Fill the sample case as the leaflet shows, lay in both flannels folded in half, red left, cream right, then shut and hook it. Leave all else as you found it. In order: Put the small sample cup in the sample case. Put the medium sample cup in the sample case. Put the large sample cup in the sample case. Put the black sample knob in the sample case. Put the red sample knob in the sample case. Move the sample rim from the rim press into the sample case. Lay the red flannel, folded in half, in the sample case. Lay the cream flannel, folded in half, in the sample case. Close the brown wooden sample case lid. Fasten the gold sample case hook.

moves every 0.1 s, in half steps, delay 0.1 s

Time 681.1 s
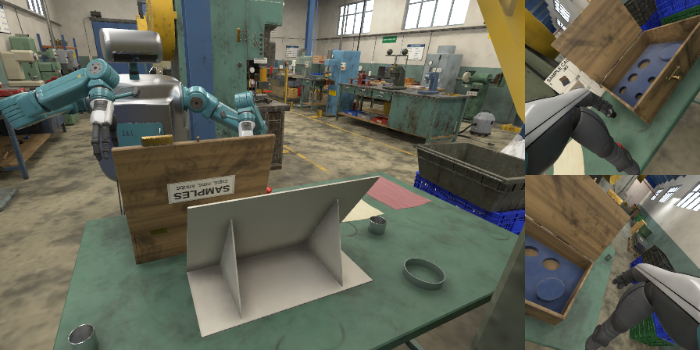C523 R391563445500600500518500402096t515488623i521606624m504606625e319542467 L485587497500600500482500598096t515512623i521394624m504394625e494582577

hold
B502500504
B507500514
B514501527
B520502541
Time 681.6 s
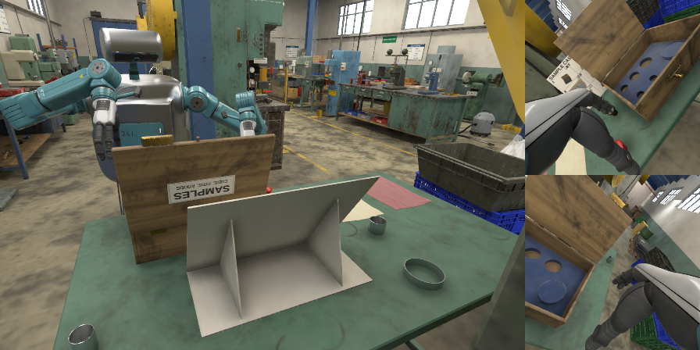C523 R397563444500600500522500403096t515488623i521606624m504606625e324542462 L489587499500600500478500598096t515512623i521394624m504394625e494582579

B526503552
B530503561
B533504568
B535504572
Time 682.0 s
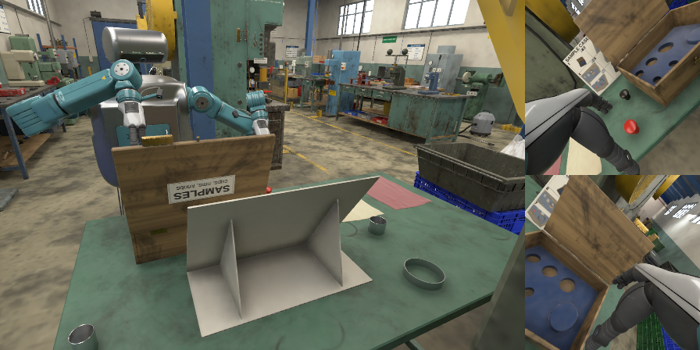C523 R420563439500600500537500407096t515488623i521606624m504606625e341542449 L502587508500600500463500593096t515512623i521394624m504394625e495582587

B536504573
B535504572
B533504568
B530503561
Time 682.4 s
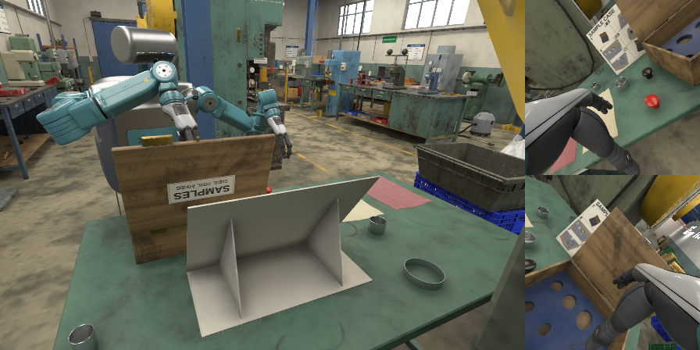C523 R453563439500600500557500418096t515488623i521606624m504606625e374542431 L518587525500600500443500582096t515512623i521394624m504394625e493582600

B525503552
B520502541
B514501528
B507500515
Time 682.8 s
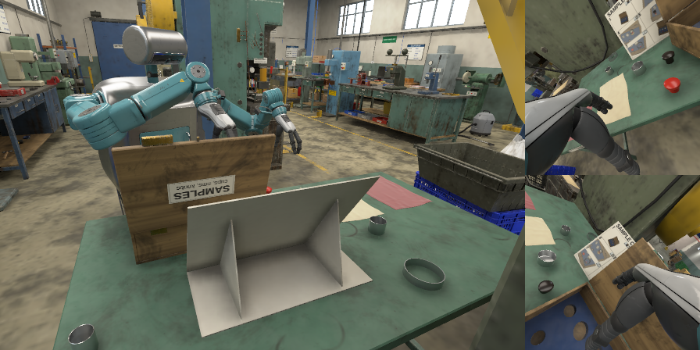C523 R476563444500600500569500428096t515488623i521606624m504606625e404542422 L527588539500600500431500573096t515512623i521394624m504394625e490582610

hold
hold
hold
hold
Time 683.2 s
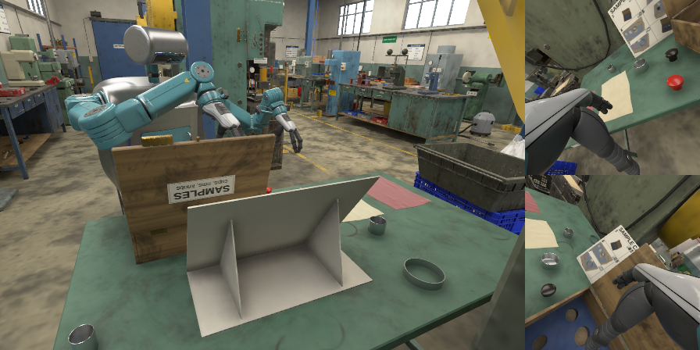C523 R477563445500600500570500428096t515488623i521606624m504606625e405542422 L527587539500600500431500572096t515512623i521394624m504394625e490582611

hold
hold
R473502494e476490481
R446504488e447472463
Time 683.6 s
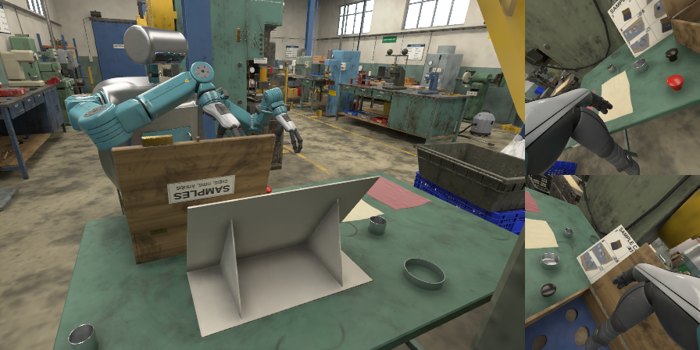C523 R475563444500600500569500428096t515488623i521606624m504606625e403541421 L527588539500600500431500572096t515512623i521394624m504394625e490582611

R424506479e426460454
R412508474e410454453
R409512469e406470458
R409512466e406492463
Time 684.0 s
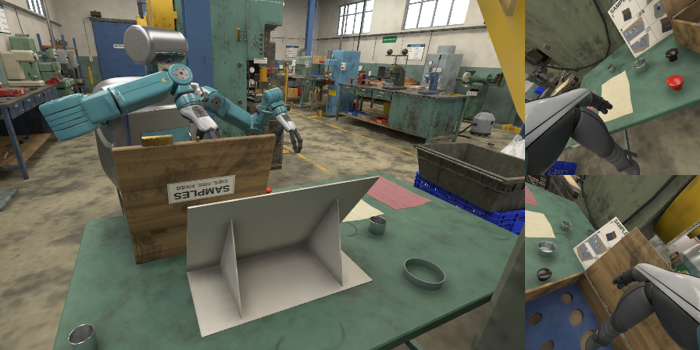C523 R460565440500600499570499428096t515488623i521606624m504606625e390534413 L527588539500600500431500572096t515512623i521394624m504394625e490582611

R411512465e407508469
R412512463
R415514460
R416516456
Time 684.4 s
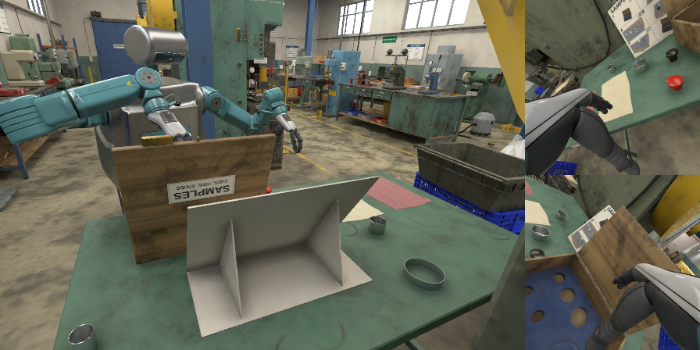C523 R439568431501600500570499428096t515488623i521606624m504606625e364536406 L527587539500600500431500572096t515512623i521394624m504394625e490582611

R417516451
R417516451500502500500
R421518450
R424522447
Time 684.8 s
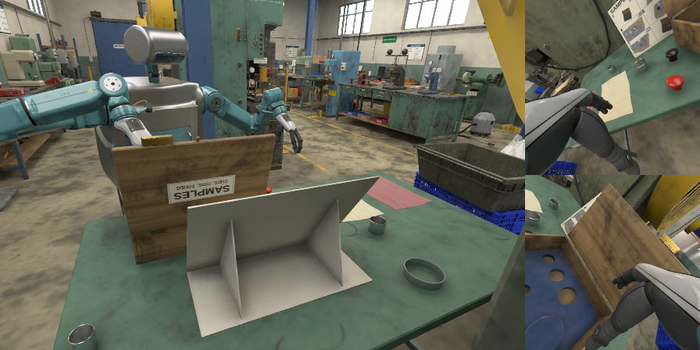C523 R423571423501600500569499428096t515488623i521606624m504606625e346539406 L527587539500600500431500572096t515512623i521394624m504394625e490582611

R429522438
R433520434
R437518429
R441520425
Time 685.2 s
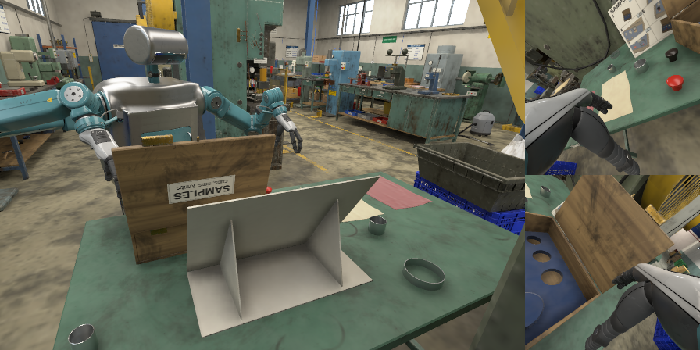C523 R406576408500600500569499428096t515488623i521606624m504606625e318542416 L527587539500600500431500572096t515512623i521394624m504394625e490582611

R447522419
R452524416
R462526414
R473530413t500502501i500498501m500498500
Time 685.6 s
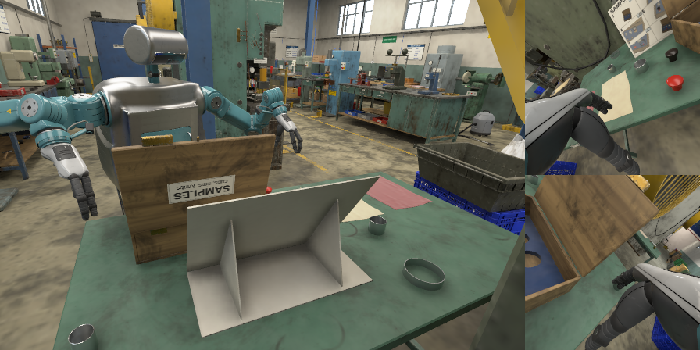C523 R396581390500600500569500428096t515488623i521606624m504606625e308542423 L527587539500600500431500572096t515512623i521394624m504394625e490582611

R493532413t500506501i500496501
R513532412t500502501i500498501
R526534412t500504501i500497501
R533534416t500512502i500492502m500495500
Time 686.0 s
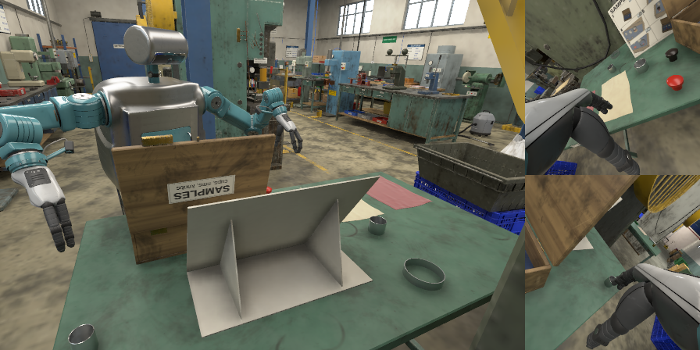C523 R397588371500600500569500428096t515492624i521603625m504604625e314545419 L527587539500600500431500572096t515512623i521394624m504394625e490582611

R543534420t500504500i500497500m500498500e563514463
R552532423t500504500i500497500m500495500
R557526425t500500499i500500499m500495500
R559524429t500503499i500497499
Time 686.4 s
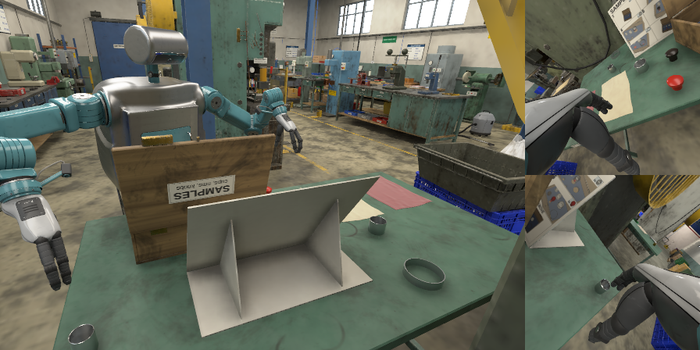C523 R406595354500600500569500428085t515498625i521597626m504599625e329548411 L527587539500600500431500572096t515512623i521394624m504394625e490582611

R557522441t500503500m500495500
R555520455t500504500i500496500m500495500
R548516465i500495500m500495500
R540510474t500504500m500499500
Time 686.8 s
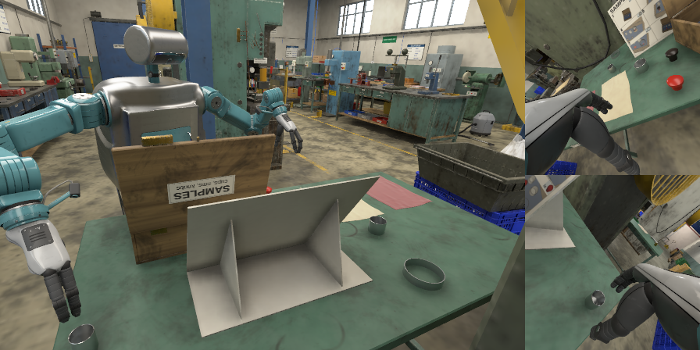C523 R416599344500600500569500428077t515502625i521594625m504594625e342551407 L527587539500600500431500572096t515512623i521394624m504394625e490582611

R523504486t500513500i500491500m500497500
Rt499500500i500499500
R501500501t500497500i500501500
hold
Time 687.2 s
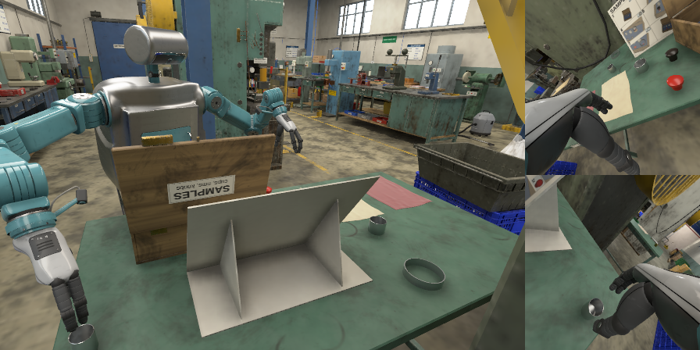C523 R420600341500600500569500428066t515508625i521587625m504591625e349552406 L527587539500600500431500572096t515512623i521394624m504394625e490582611

R501502499t500498500i500501500m500499500
R505510494
R511520491t500502500i500498500m500498500
R514530488499500501500t500505500i500496500
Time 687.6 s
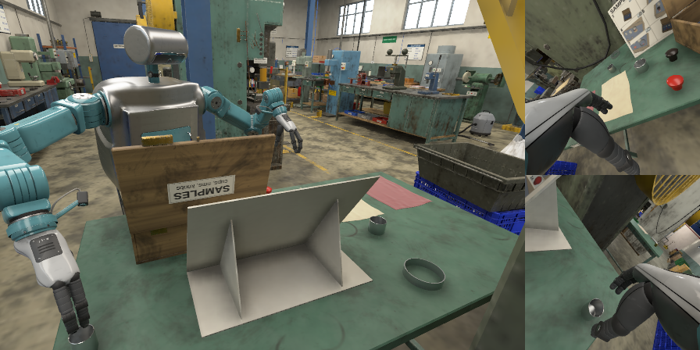C523 R421602340500600500569499428070t515504625i521589625m504590625e351553406 L527587539500600500431500572096t515512623i521394624m504394625e490582611

R514536488t500501500i500498500m500498500
R509540490t500503500i500497500m500498500
R505540494t500499500i500501500m500499500
R503536497
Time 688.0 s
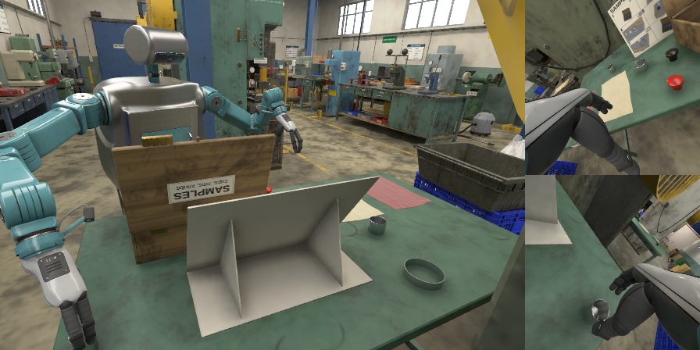C523 R423609338500600499569500428065t515507625i521586625m504588625e355555406 L527587539500600500431500572096t515512623i521394624m504394625e490582611

R500532497i500501500e507506501
R501526499
R500520500
R501512501
